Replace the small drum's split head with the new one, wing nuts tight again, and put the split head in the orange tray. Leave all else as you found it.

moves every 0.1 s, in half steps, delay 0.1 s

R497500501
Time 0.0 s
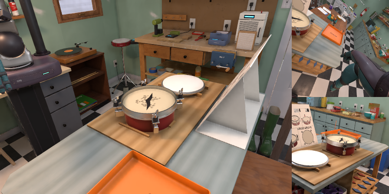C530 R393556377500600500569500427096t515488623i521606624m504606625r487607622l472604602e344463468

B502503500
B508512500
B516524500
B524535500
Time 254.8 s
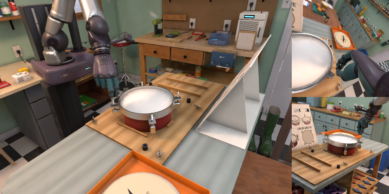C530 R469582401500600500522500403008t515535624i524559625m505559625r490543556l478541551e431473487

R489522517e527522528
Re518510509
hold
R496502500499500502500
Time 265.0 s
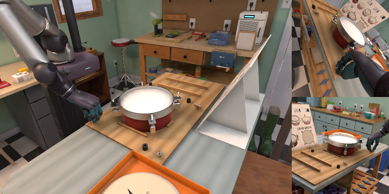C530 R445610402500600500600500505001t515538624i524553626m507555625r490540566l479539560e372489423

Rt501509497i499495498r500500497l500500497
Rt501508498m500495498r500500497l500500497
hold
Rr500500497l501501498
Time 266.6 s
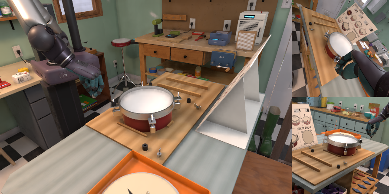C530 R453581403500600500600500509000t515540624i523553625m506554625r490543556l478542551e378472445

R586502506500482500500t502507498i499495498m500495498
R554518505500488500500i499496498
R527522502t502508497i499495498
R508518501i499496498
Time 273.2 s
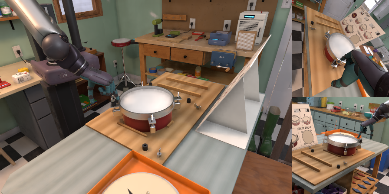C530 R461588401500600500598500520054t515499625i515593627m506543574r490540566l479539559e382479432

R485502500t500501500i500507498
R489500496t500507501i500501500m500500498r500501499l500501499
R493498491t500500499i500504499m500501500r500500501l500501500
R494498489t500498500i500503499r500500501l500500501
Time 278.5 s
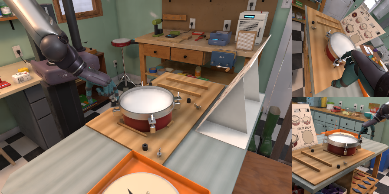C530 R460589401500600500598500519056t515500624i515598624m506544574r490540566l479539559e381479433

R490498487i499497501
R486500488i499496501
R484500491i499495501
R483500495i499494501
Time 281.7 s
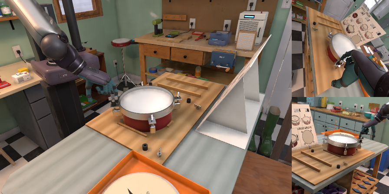C530 R459589404500600500598500519056t515500624i516598625m506544574r490540566l479539559e380478434

R499498482
R496498483i498498500
R493498484i498498500
R491498485i498497500
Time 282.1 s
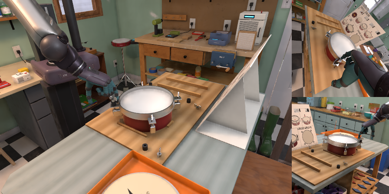C530 R459589401500600500598500519056t515500624i515598625m506544574r490540566l479539559e381479433

R488498487i498496500
R486498488i498495500
R485500490
R483500493i499495501
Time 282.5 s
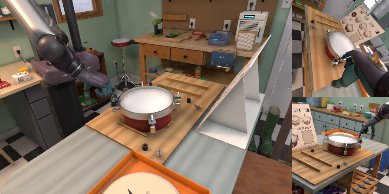C530 R458589399500600500598500519056t515500624i514597624m506544574r490540566l479539559e380479432

R482500497i500495501
R481500503
R483500506i501495501
R484500509i501494501
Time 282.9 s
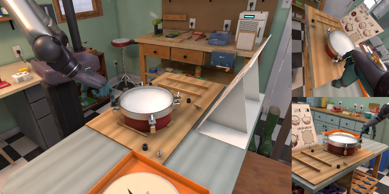C530 R456589398500600500598500519055t515500624i513596625m506544574r490540566l479539559e379479433

R485500509i502494501
R488500513
R490498515i502495501
R491498518
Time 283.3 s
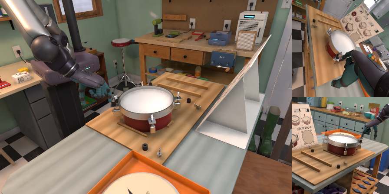C530 R454589399500600499598500518054t515500624i514594625m506544574r490540566l479539559e377479434

R493498517i502497501
hold
Ri503500501
hold
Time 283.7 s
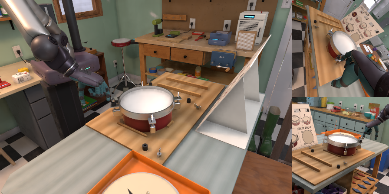C530 R453589401500600499598500518053t515500624i514591626m506544574r490540566l479539559e377478435

Ri502501500
Ri501501500
Ri501502500
hold
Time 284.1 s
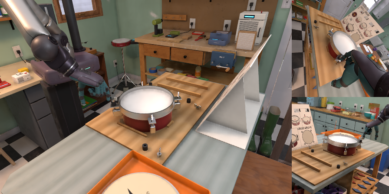C530 R453589401500600500598500518053t515500624i516591626m506544574r490540566l479539559e377478435

R501500509i501503499
R501500513
R501500518
R503500519i501504499
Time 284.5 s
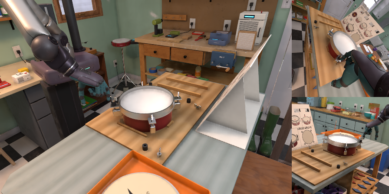C530 R453589402500600500598500518053t515500624i515592626m506544574r490540566l479539559e377478435

R503500519i501504500
R506498517
R509498515i501504500
R512498513
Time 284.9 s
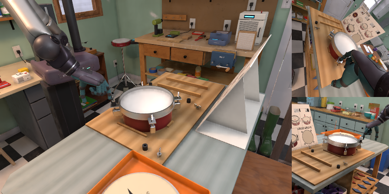C530 R453589404500600500598500518054t515500624i515593626m506544574r490540566l479539559e377477436

R513498510i501504499
R515498506
R516500502i501506499
R517500500
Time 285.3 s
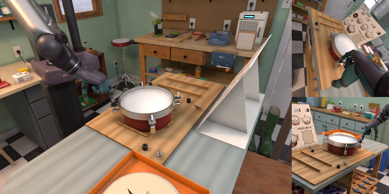C530 R455589405500600500598500518053t515500624i515591626m506544574r490540566l479539559e378477436

R517500496i500508499
R516498493
R513498490i499506498
R511498489i498504498
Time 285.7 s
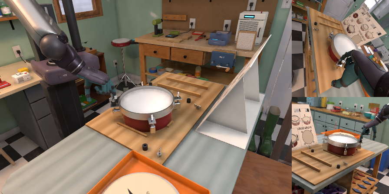C530 R458589405500600500598500519055t515500624i517595626m506544574r490540566l479539559e379478435

R507498488
R505498487
R502498486i498502500
R500498485i498500500
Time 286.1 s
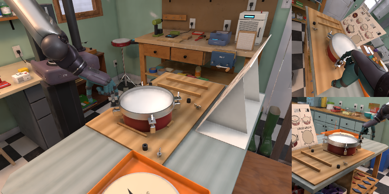C530 R459589403500600500598500519056t515500624i516597624m506544574r490540566l479539559e380478434

R499498482i497499500
R498498484i497498500
R493498484
R491498485i498497501
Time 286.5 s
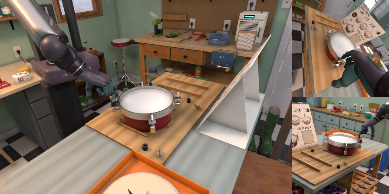C530 R460589401500600500598500519056t515500624i515598624m506544574r490540566l479539559e381479432

R488498487i499496501
R487500488i499495501
R484500491i500495501
R482500497i500494501
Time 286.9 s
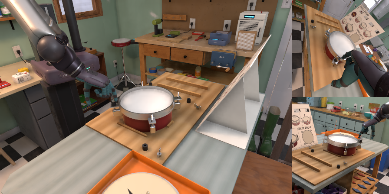C530 R458589399500600500598500519056t515500624i514598625m506544574r490540566l479539559e380479432

R482500501
R483500504i500494501
R483498506i501494501
R484498509
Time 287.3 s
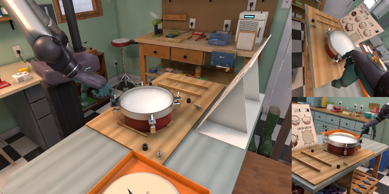C530 R456589398500600499598500518055t515500624i514596625m506544574r490540566l479539559e379479432

R485498511
R488500514i502495500
R490500515
R493500519
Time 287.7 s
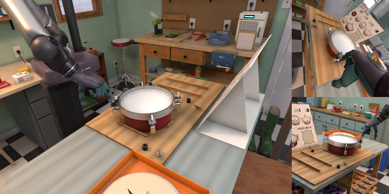C530 R454589399500600499598500518054t515500624i514593625m506544574r490540566l479539559e377479434

R496498520
R498498521i502499501
R501500520i502500501
R501500520i502501501
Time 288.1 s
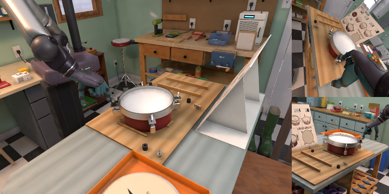C530 R453589401500600499598500518052t515500624i515591625m506544574r490540566l479539559e377478435

R503500519i502502500
R508500518i501503500
R510498519i501504499
R513498516i501505499
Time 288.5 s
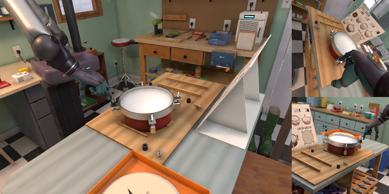C530 R453589404500600499598500518052t515500624i515590626m506544574r490540566l479539559e377477436

R514498514i501505499
R516500509i501506499
R515498506
R516498502i500507499
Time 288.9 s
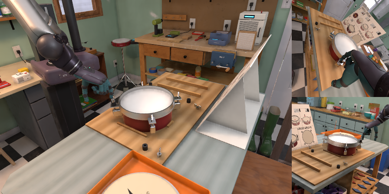C530 R455589406500600500598500518053t515500624i516591626m506544574r490540566l479539559e378477436

R516498498
R516498493i499507499
R515500491
R511500489
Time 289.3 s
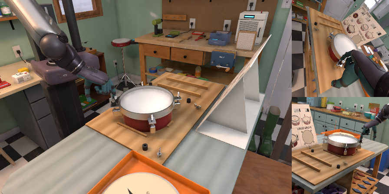C530 R458589405500600500598500519054t515500624i516594625m506544574r490540566l479539559e379477435

R508500486i498504499
R506500485
R504500484
R502498484i498502500
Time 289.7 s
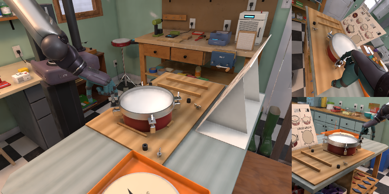C530 R459589403500600500598500519056t515500624i516597625m506544574r490540566l479539559e380478433

R498498484i498500500
R496498483i497498500
R493498486
R493498486i498497500
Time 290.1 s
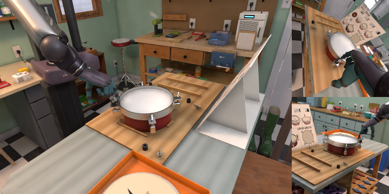C530 R460589401500600500598500519056t515500624i515598625m506544574r490540566l479539559e380479432

R490500487i499496500
R487500488i499495500
R484500491i499495501
R483498495i499495501
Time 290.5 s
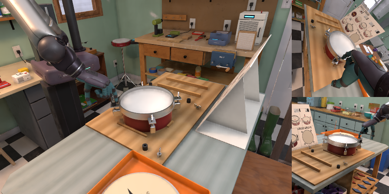C530 R459589399500600500598500519056t515500624i514597624m506544574r490540566l479539559e380480431

R484498498i500494501
hold
Ri501493501
hold
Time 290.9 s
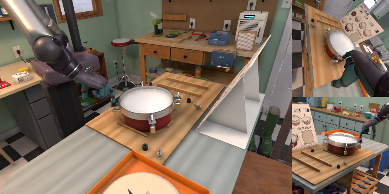C530 R457589398500600500598500519055t515500624i514596625m506544574r490540566l479539559e379480432

hold
Ri501493501
Rt500499500i501499501
Rt500497500i502502500m500501511
